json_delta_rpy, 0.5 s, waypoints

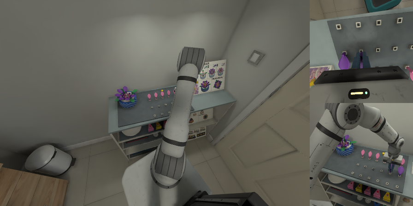R 443 -420 69, -5 2 -100, 28 96 0, 7. Camera -8 109 724, 58 -35 -73, -51 -86 0

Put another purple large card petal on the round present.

{"arm": {"position": {"x": 50.4, "y": 72.1, "z": 77.5}, "rotation": {"roll": -0.2, "pitch": -0.1, "yaw": -17.3}, "grip": 0.00}}
